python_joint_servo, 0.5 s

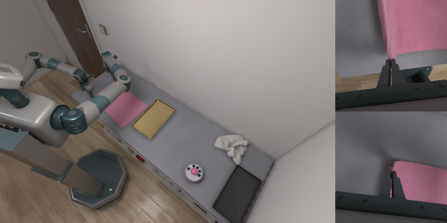R joints 73 12 -77 66 -110 91 73, 719 -47 115, 1 0 -100, -36 -93 0, 5. L joints 82 24 -101 116 -103 81 71, 483 51 114, 0 0 -100, -39 -92 0, 5. Torso joints 784. Base. Camera -239 -842 1283, 53 17 -83, 28 -96 -1
right.servo_j([1.270, 0.202, -1.343, 1.146, -1.915, 1.586, 1.271])
right.gripper.move(0.005)
left.servo_j([1.434, 0.414, -1.765, 2.028, -1.801, 1.409, 1.247])
left.gripper.move(0.005)
torso.move(0.784)
base.move(0.000, 0.000, 0.000)

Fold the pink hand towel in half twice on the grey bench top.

right.servo_j([1.292, 0.387, -1.309, 1.390, -1.856, 1.668, 1.320])
right.gripper.move(0.002)
left.servo_j([1.480, 0.268, -1.702, 2.034, -1.721, 1.477, 1.379])
left.gripper.move(0.002)
